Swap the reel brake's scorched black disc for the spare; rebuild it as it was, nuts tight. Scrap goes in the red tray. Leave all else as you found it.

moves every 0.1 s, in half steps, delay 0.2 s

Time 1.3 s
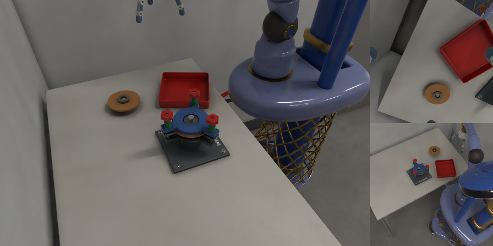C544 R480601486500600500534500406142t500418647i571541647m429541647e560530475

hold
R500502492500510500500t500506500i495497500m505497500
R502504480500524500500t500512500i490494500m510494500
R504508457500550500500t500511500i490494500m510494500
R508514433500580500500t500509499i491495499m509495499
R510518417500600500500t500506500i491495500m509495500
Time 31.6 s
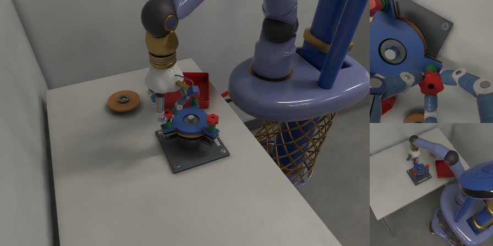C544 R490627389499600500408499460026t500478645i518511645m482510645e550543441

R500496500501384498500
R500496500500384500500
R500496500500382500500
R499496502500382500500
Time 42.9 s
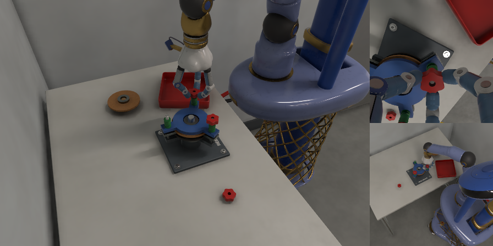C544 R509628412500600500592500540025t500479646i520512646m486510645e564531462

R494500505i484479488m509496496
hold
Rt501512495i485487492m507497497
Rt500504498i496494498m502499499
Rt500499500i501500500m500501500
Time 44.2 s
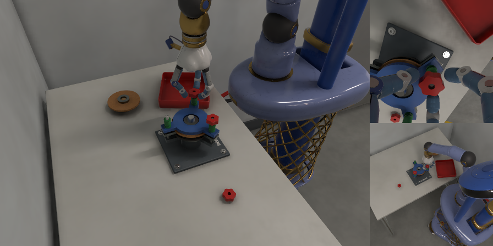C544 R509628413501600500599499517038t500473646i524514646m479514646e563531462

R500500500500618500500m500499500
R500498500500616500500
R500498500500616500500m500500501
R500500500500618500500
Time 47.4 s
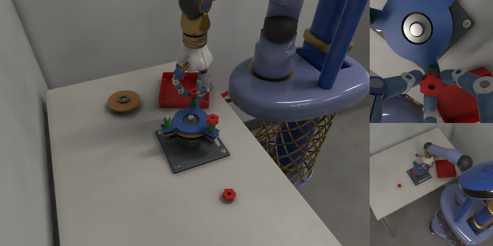C544 R508628413500600500435500576026t500479646i519510646m481509646e569532456

R498498499498384499500
R500498500500384500500
R500498500500382500500
R498498499501382498500
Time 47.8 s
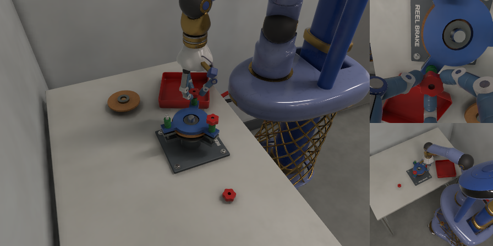C544 R508628413500600500400500497026t500479646i518510646m481509646e567531458

R498498499500382500500
R500498500500382500500
R500498500500384500500
R500498500500384500500
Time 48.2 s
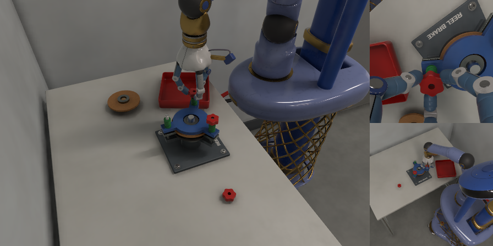C544 R508628412500600500440500420026t500479646i519510646m481509646e566531459

R500498500500382500500m517494492e501500498
R500498500500382500500
R502498499500382500500
R502498501500382500500
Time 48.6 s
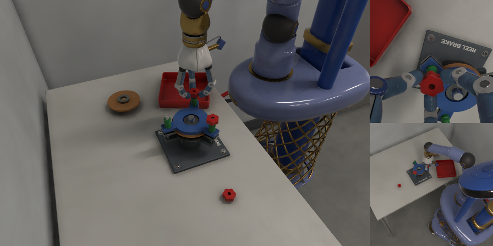C544 R508628413500600500524500403026t500479646i519510646m481510646e565531460

R500498500500384500500
R500498500500384500500
R502498501500382500500
R502498501499386502500i485494494m517494492
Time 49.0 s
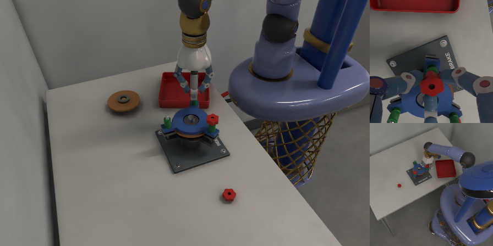C544 R508628413501600500591499458026t500479646i519510646m482510646e565531461

R500498500499402502500
R499498502500424500500
R499498502500458500500
R499498502500486500500
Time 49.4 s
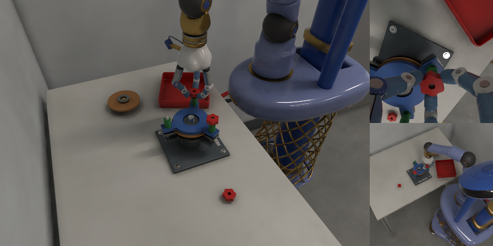C544 R508628413500600500592500539026t500480646i519510646m482510646e564531462

hold
hold
Rt500508497i489495495m514495494
Rt500503499i496498499m505498499
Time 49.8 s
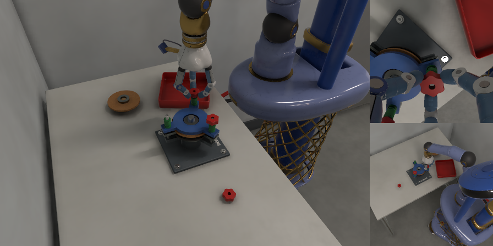C544 R508628413500600500583500556026t500480645i519511646m481510646e563531462

Rt500499500i501500500m499500500
R500498500500506500500t500499500i501501500m499501500
R500500500500530500500t500498500i502501500m499501500
R500500500500560500500t500498500i502501500m499501500
R502500501500588500500t500495500i504503500m496502500
R502500501500606500500m496503500
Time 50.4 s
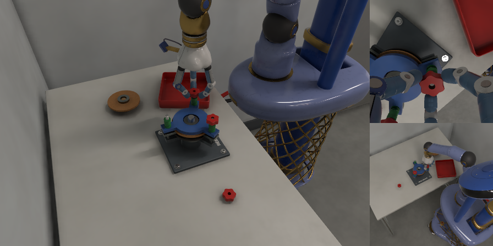C544 R508628413500600500588500547031t500478646i521511646m479511647e564531462

R500498500500616500500t500496500
R498498499500618500500
R500500500500618500500
R500500500500618500500e507500490
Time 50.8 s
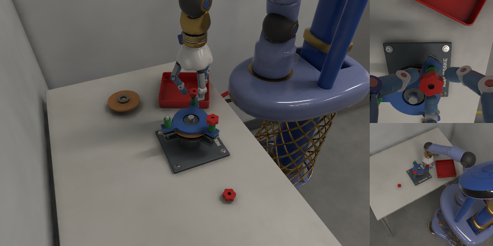C544 R509628413500600500596500473040t500473646i524514646m476514647e564531461

R500500500500616500500
R500500500500616500500
R500500500500618500500t500499501
R500500500500618500500
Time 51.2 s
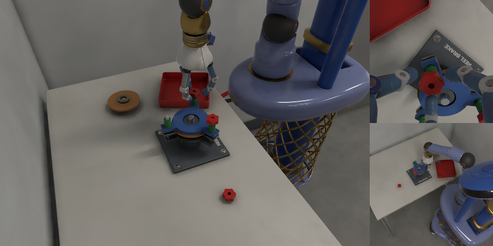C544 R509628412500600500540500408041t500472646i525514646m475514647e566531460

R500500500500616500500
R500498500500616500500
R500498500500618500500
R500500500498618499500
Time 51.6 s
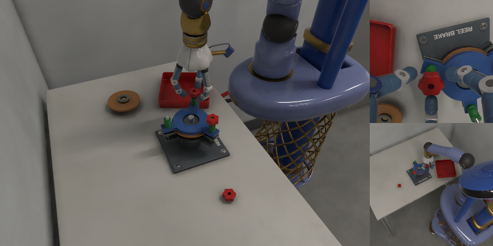C544 R509628412500600500454500411042t500471647i525514646m475514647e566531459

R499500502498618499500
R499500502500616500500e509502490
R500500500500616500500
R501500498500618500500
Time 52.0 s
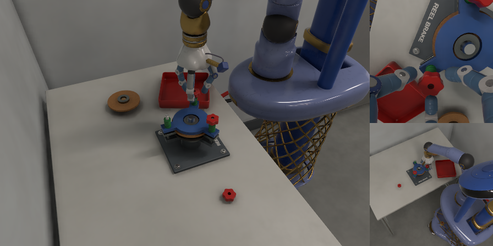C544 R508628412500600500402500481042t500471647i525514646m475514647e567531458

R500500500500618500500
R500500500500616500500
R500500500500616500500
R499500502500614500500t500504500i498499500m503498500
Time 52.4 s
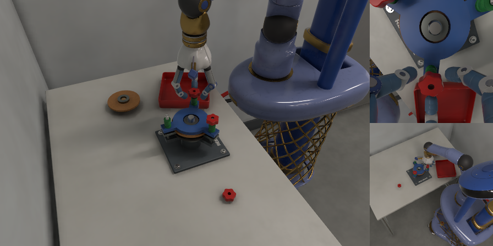C544 R508628412500600500424500565042t500471647i525514646m475514647e568532456

R500500500500598500500t500509500i493496500m508496500
R502500501500576500500t500503499i498499499m503499499
R500498500500542500500t500507497i492495497m508495496
R500498500t500505500i497498500m504498500
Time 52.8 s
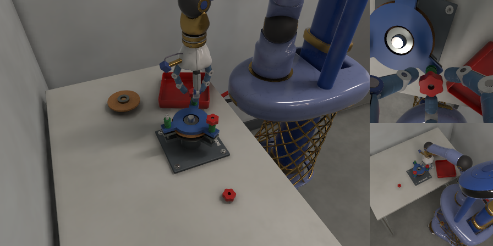C544 R508628413500600500496500600036t500475647i523513647m478513647e569532455

R500500500t500501501i501500501m498501501
R500500500502494501500t500502499i497498499m504497498
R500502500502470501500t500507496i490494495m511493494
R500500500500440500500
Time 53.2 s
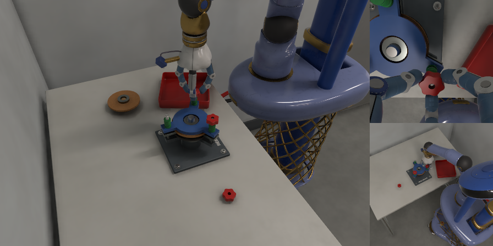C544 R508628413500600500515500599029t500478647i520512646m481512647e570532455

R500500500498412499500
R500500500500392500500t500507497m511495495
R500498500500384500500t500508496i490492494m513495494e499498504
R500498500500382500500t500510496i488491494m514494494
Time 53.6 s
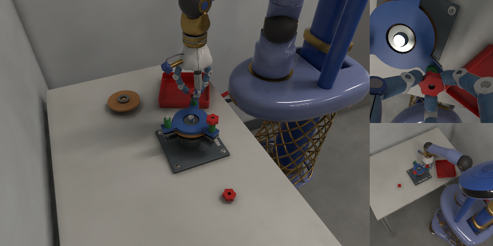C544 R508628413500600500473500596027t500479646i518512645m481510645e569532455

R500498500500384500500m515493493
R500498500500384500500t500510496
R500498500500382500500
R500498500500382500500i488491493m515494493
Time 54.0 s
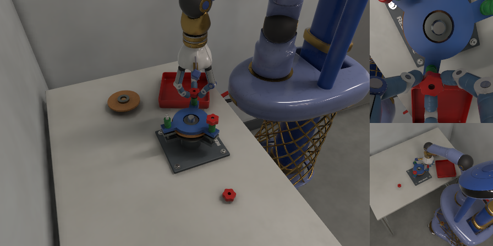C544 R508628413499600500409499540027t500479646i518511645m482510645e568531457

R500498500501382498500
R501498498501382498500
R501498498500382500500
R500498500500382500500
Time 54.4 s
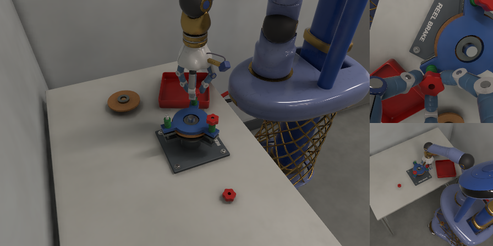C544 R508628413500600500411500454026t500479646i518511645m482510645e567531458

R500498500500384500500
R501498498500384500500
R500498500500382500500
R500498500500382500500
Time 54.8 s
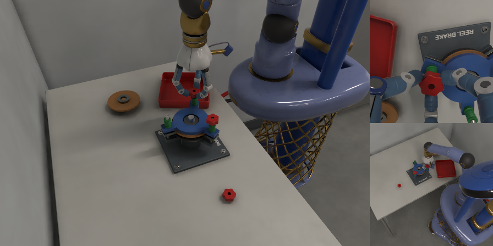C544 R508628412500600500480500402026t500479646i518511645m482510645e566531460

R502498501500382500500
R502498501500382500500
R502500501500382500500e501500498
R500500500500382500500
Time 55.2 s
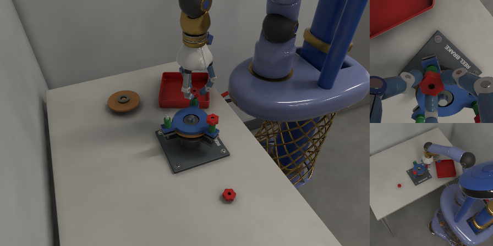C544 R509628413500600500564500423026t500479646i518511645m482510645e565531461

R500498500500384500500
R500498500500386500500
R500498500500402500500
R500498500500424500500
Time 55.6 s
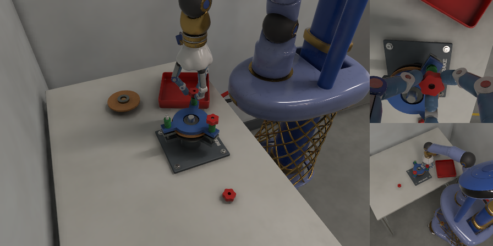C544 R509628413500600500600500501026t500479646i518511645m482510645e564531461

R499500502500458500500
hold
Rt500508496i490492495m512496495
R500498500500500500500
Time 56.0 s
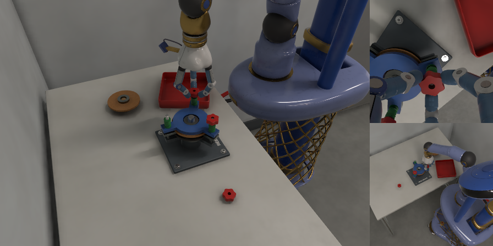C544 R509628413500600500584500555026t500479646i519511645m483510645e564531462

Rt500506497i493494496m509497496
Rt500502499i497498499m503499499
Rt500499500i500501500m499500500
Rt500499500i501501500
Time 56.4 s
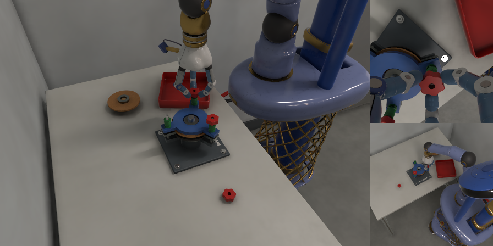C544 R509628413500600500583500555028t500478646i520511646m482511646e564531462

R500500500500504500500t500498500m499501500
R500500500500530500500t500498500i502501500m498501500
R500500500500560500500t500497500i503502500m497502500
R500500500500588500500i502501500
R500500500500608500500t500498500m498501500
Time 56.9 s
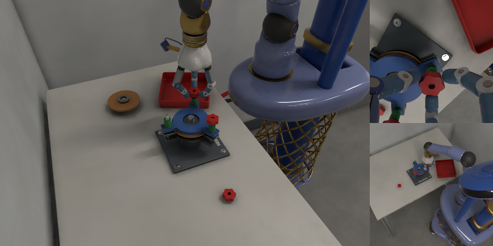C544 R509628413500600500591500541033t500475646i521512646m480512646e564531462

R500500500500616500500t500498500i501500500m497501500
R500500500500616500500t500498501i502501501m497501501
R499498502500618500500
R500498500500618500500
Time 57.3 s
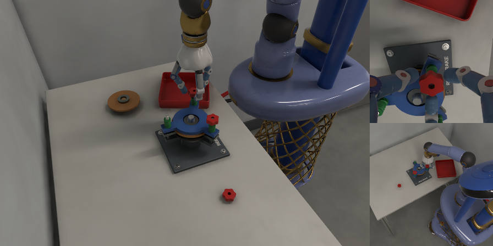C544 R509628413500600500593500463038t500473646i523513646m477513646e564531461

R500500500500616500500
R500500500500616500500e507502490
R500500500500618500500
R500498500500618500500
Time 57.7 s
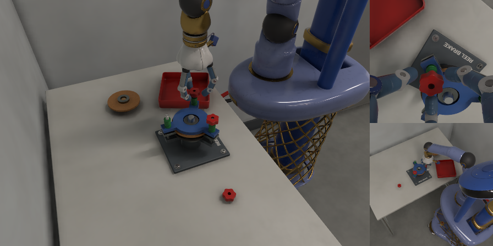C544 R509628413500600500529500404041t500471647i524514647m475514647e565531461

R500498500500618500500
R500500500500616500500
R500500500498616499500
R499500502498618499500
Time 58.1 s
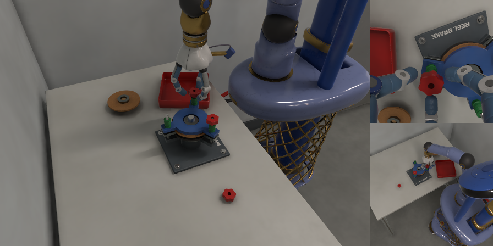C544 R509627412500600500444500417041t500471647i524514647m475514647e566531459

R500500500500618500500
R500500500500618500500
R500500500500616500500
R502500501500616500500e510502488
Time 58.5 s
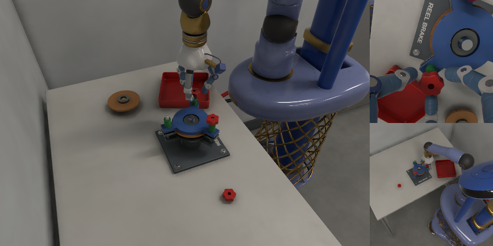C544 R508627412500600500400500492041t500471647i524514647m475514647e567531458

R500500500500618500500
R500500500500618500500
R499500502500618500500
R500498500500614500500t500503500i498499500m503499500
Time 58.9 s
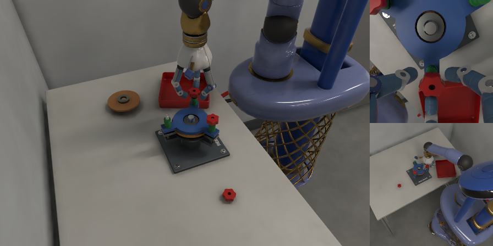C544 R508628412500600500431500573041t500471647i524514647m475514647e569532456

R500498500500596500500t500509500i493496500m508496500
R500500500500574500500t500502499i498499499m502499499
R500500500500542500500t500506498i492495497m508495497
R500500500t500504500i497498500m500499500
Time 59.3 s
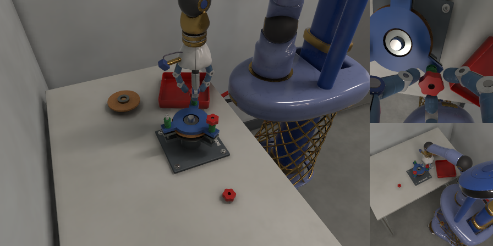C544 R508627413500600500503500600032t500477647i521512647m479512647e570532455

Rt500503501i501501501m499500501
R500500500500494500500t500500499i497499499m503498499
R500500500502470501500t500505497i490495495m511494495
R500500500500440500500t500507496i488493494
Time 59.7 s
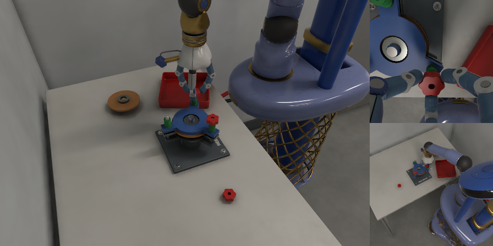C544 R508627413500600500514500599030t500479647i520512647m480512647e570532454

R500500500500412500500i490494495
R500500500500392500500i490493495m511495495
R500498500500384500500t500508497i489492495m513495495
R499498502500384500500t500509496i487491493m515494493
